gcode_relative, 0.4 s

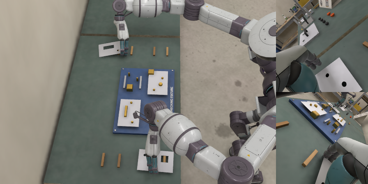R 901 -358 869, 10 3 -99, -19 98 1, 105, tips 21 -4 154, 30 121 155, 6 121 154. L 677 395 895, -11 1 -99, -4 -100 -1, 119, tips 22 14 152, 30 -130 153, 6 -130 155. Base. Camera 652 1089 2342, 7 -60 -80, -100 -7 -4

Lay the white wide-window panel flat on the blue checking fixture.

T1 G91 G1 X-15.9 Y9.8 Z0.1 A0.2 B0.1 C-1.8 S90.0
